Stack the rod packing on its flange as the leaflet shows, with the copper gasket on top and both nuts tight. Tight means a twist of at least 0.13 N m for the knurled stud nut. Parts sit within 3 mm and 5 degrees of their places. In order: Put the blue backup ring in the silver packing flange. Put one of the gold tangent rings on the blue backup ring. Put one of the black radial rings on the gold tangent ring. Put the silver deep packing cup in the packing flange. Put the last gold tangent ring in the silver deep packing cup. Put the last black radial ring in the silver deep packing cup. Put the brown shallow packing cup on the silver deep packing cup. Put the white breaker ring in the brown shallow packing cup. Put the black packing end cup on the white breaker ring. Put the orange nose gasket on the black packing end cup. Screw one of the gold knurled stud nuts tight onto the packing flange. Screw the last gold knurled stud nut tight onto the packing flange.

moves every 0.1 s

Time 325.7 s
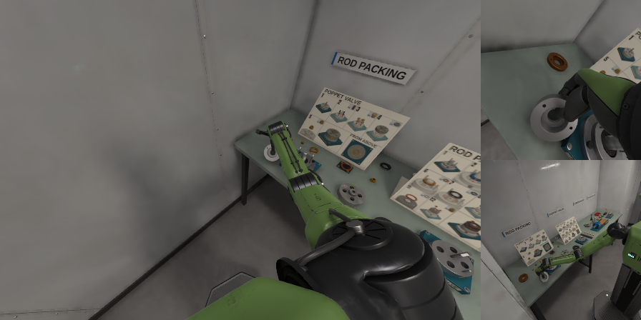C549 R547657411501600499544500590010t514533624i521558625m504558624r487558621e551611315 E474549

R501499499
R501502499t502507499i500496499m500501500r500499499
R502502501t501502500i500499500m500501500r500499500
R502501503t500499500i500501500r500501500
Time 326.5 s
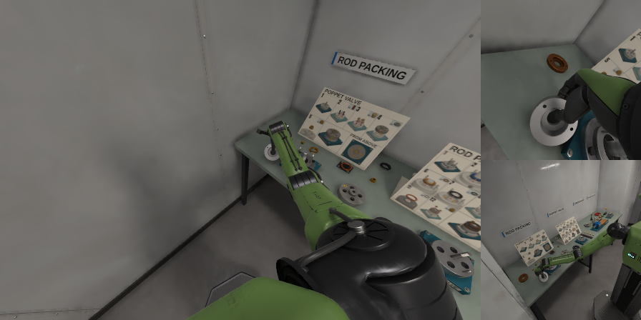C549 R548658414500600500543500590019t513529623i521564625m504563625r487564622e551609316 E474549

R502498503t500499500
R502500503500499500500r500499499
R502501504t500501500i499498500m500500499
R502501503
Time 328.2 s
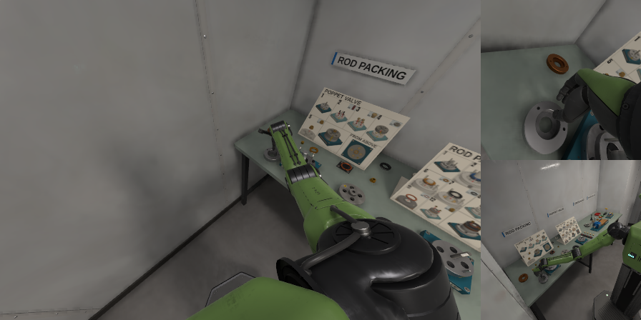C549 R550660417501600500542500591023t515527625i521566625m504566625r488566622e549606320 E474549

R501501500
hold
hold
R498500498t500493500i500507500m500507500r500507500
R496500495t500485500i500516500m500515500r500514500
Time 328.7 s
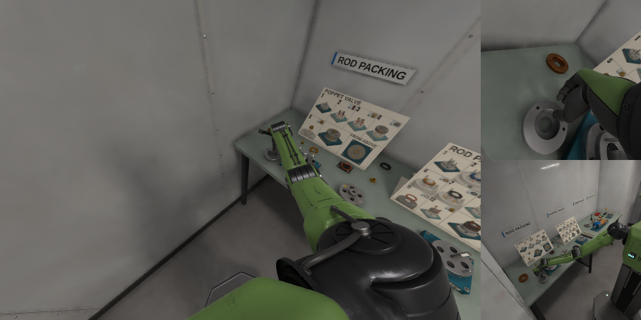C549 R550660417501600500542500591024t515527625i521566625m504566625r488567622e549606320 E474549

R493500490500500500500t500478500i500522500m500521500r500521500
R492499486t500475500i500524500m500524500r500524499
R491499486t501477499i500522499m500526499r500525500
R492500488t500478496i500522496m500523497r500522497
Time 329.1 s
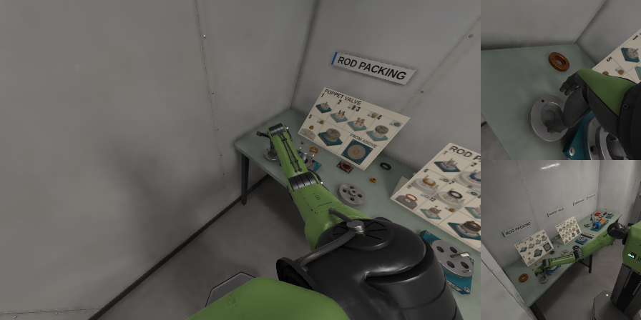C549 R547660412501600500542499591085t515497625i521597626m504597626r488597622e551611315 E474549

R494501492500499500500t500486495i500514496r500515497
R497501496r500507497
R498500499
hold
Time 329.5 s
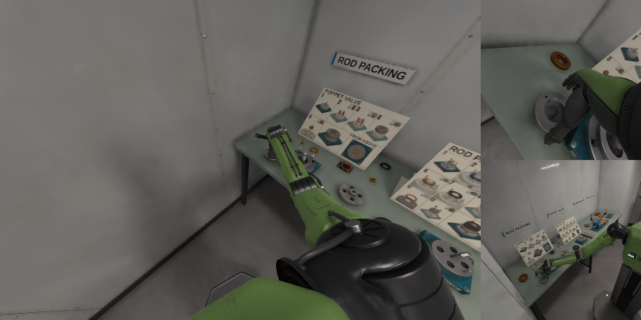C549 R545660410501600500541499591096t515484620i521611622m504611623r488612619e552613313 E474549

hold
hold
R498505500500499500500
R497511500500497500500
R497516499500497500500
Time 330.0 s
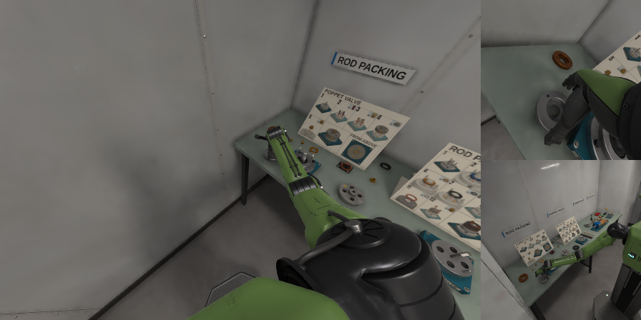C549 R545662410501600500540499591096t515483620i521611622m504611623r488612619e551613313 E474549

R499516499500498500500
R500513499
R500508500500499500500
hold
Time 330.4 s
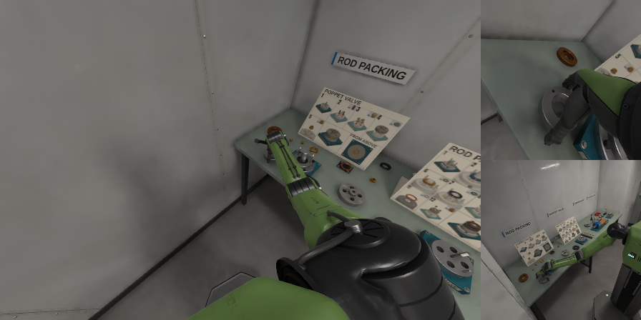C549 R544668409501600500538500593096t515483620i521611622m504611623r488612619e550613313 E474549

hold
hold
R501500499t500504502i500493503m500495502r500496503
R502500499
Rt500503502m500495502r500495502
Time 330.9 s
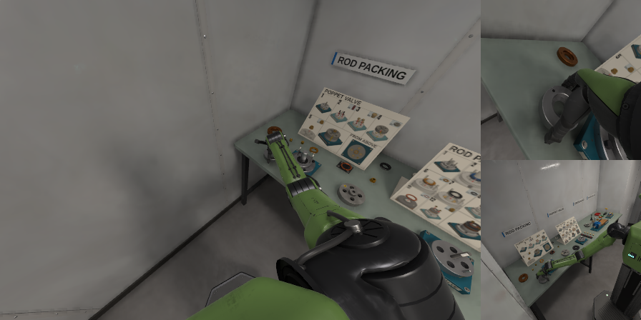C549 R545668409501600500538499593096t515486621i521606624m504607624r488609621e550614313 E474549

Rt500502502i500497501m500496501r500493501
Rt500502501i500498501m500495500
Rt500505502i500493501m500495500r500495500
Rt500507502i500494501m500495500r500496500
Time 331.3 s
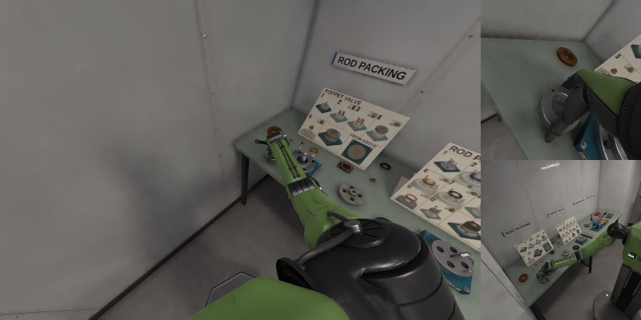C549 R545668409501600500538499593096t515488623i521602625m504602625r488602622e550614313 E474549

R500500499t500502501i500499500m500494500r500496500
Ri500502500r500495500
Rt500515504i500492502m500496501r500495500
Rt501529505i499482503m500493501
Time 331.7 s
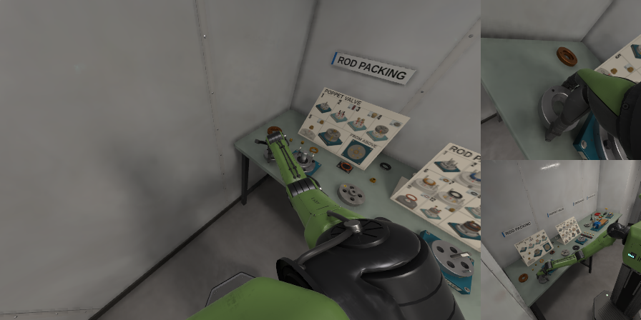C549 R545668409501600500538499593096t515489623i521602625m504600625r488597622e550614312 E474549

Rt501540503i499476502m500489500
Rm500488500r500494500
hold
Rt501536502m500487500r500493501
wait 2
R500499500500501500500
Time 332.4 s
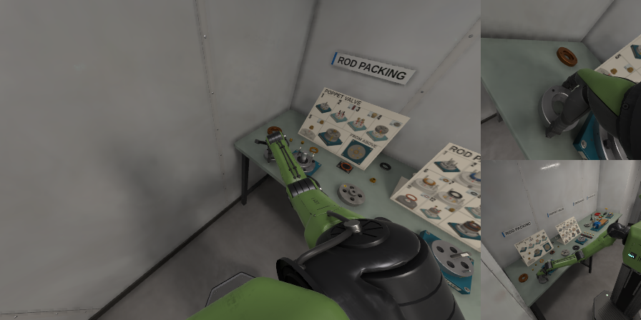C549 R545668409501600500537499593090t515493625i521598626m504599625r487595622e551614312 E474549

R500497500
R500495500t499535502r501494500
R500493500500501500500
R499492501
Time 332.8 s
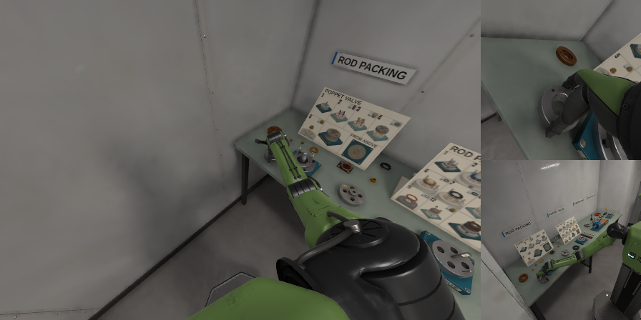C549 R545668408501600500538500592090t515493625i521598626m504599625r487595622e551614311 E474549

R498491501
hold
hold
hold
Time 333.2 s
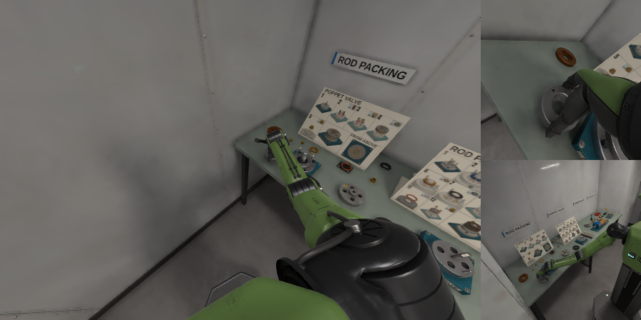C549 R545667409501600500539500592090t515493625i521598626m504599625r487595622e551614312 E474549

R499492499501501500500
R499488499
R500478499500502500500t497535502
R499470498500502500500
